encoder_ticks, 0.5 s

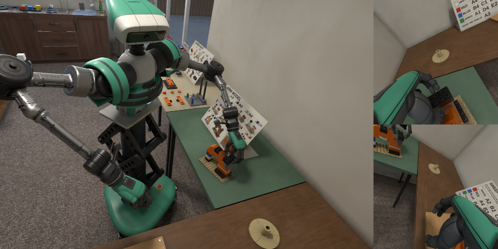R joints 29 119 -57 127 113 -17 -22, 339 -400 187, 0 0 -100, 93 37 0, 49, tips 15 15 125, 23 79 125, 6 79 125, -10 40 66, -21 39 59. L joints 74 43 -89 96 58 -42 42, 538 69 134, -4 -16 -99, -91 40 -3, 43, tips 15 -18 124, 24 -75 125, 7 -75 125, -10 -40 62, -22 -40 57. Torso joints 339. Base. Camera 649 -727 884, -34 72 -60, 86 50 11
2373,3403,1395,3489,3336,1854,1800,49,15,15,125,23,79,125,6,79,125,-10,40,66,-21,39,59,2890,2538,1030,3138,2707,1565,2526,43,15,-18,124,24,-75,125,7,-75,125,-10,-40,62,-22,-40,57,339,0,0,2048

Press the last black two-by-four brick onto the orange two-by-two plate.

2373,3402,1395,3489,3336,1854,1800,50,15,15,125,23,79,125,6,79,125,-10,40,66,-21,39,59,2898,2542,1036,3146,2716,1553,2523,43,15,-18,124,24,-75,125,7,-76,125,-10,-40,65,-22,-40,58,339,0,0,2048
